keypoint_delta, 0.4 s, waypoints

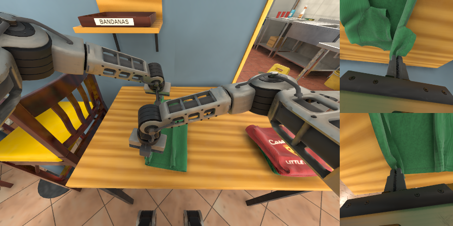R -88 421 199, -19 98 3, 97 19 -13, 4. L -53 361 486, 1 85 53, -99 -6 12, 4. Base. Head 0 45. Camera 470, 0 71 71, 100 0 0

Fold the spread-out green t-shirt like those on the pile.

R520507497484494503492499502 L542514494492499501501500500 B500500500
